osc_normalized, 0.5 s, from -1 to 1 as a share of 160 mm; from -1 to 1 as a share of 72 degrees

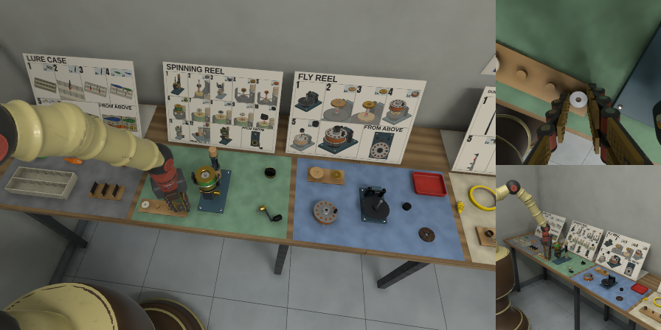R 406 -298 33, 0 0 -100, 18 -98 0, 23. Base. Camera -58 -470 932, 54 -7 -84, -17 -99 -2

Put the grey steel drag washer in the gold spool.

[-0.004, -0.032, 0.418, -0.066, -0.015, -0.012, 0.79, 0.000, 0.000, 0.000]
